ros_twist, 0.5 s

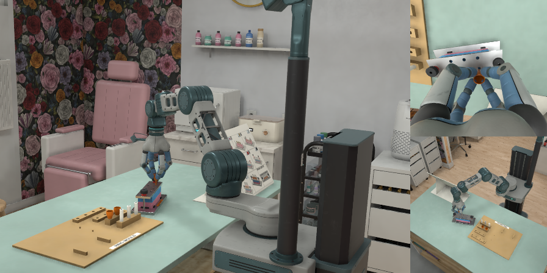R 637 -222 968, 0 0 -100, -52 -86 0, 19, tips 0 -18 158, 20 0 157, 0 20 158, -19 0 157. Base. Camera -502 1385 1522, 49 -85 -20, -86 -50 3

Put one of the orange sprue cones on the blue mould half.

twist: {linear: {x: 0.001, y: 0.000, z: -0.021}, angular: {x: 0.00, y: 0.00, z: 0.00}}
gripper: {position: 0.004}
thumb: {thumb_x: 0.000, thumb_y: 0.000, thumb_z: 0.000}
index: {index_x: 0.000, index_y: 0.000, index_z: 0.000}
middle: {middle_x: 0.000, middle_y: 0.000, middle_z: 0.000}
ring: {ring_x: 0.000, ring_y: 0.000, ring_z: 0.000}
cmd_vel: {linear: {x: 0.000, y: 0.000}, angular: {z: 0.000}}
